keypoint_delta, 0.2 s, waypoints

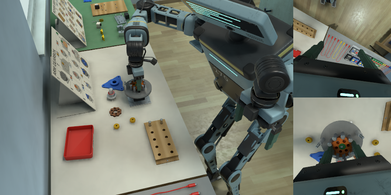R -79 974 1126, 0 100 0, 24 0 -97, 58. L 280 673 560, 0 100 0, 49 0 -87, 110. Base. Camera 1894, -2 69 73, 100 4 0

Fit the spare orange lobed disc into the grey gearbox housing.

R500501500497500512503500489 L500500500 B500500500
